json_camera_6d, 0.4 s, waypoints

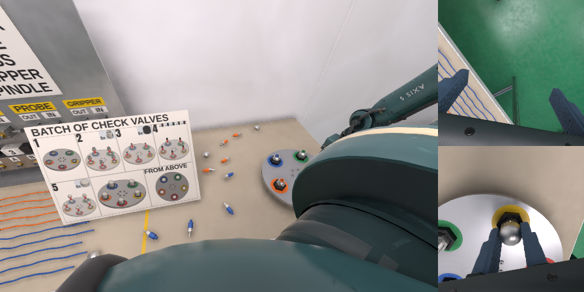R 375 85 563, 0 71 70, 51 61 -61, 27. L -467 296 82, 0 71 70, -51 61 -61, 110. Base. Head -34 45. Camera 533, 0 -71 -70
{"right": {"position": [0.375, 0.085, 0.563], "rotation": [0.862, -0.353, 0.364, 0.507, 0.607, -0.612], "gripper": 0.027}, "left": {"position": [-0.467, 0.296, 0.082], "rotation": [0.860, 0.359, -0.364, -0.511, 0.606, -0.610], "gripper": 0.110}, "base": [0.000, 0.000, 0.000], "head": [-0.599, 0.780]}

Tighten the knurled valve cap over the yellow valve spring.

{"right": {"position": [0.375, 0.086, 0.565], "rotation": [0.996, -0.059, 0.062, 0.086, 0.701, -0.708], "gripper": 0.021}, "left": {"position": [-0.467, 0.295, 0.083], "rotation": [0.860, 0.359, -0.364, -0.511, 0.605, -0.610], "gripper": 0.110}, "base": [0.000, 0.000, 0.000], "head": [-0.598, 0.780]}
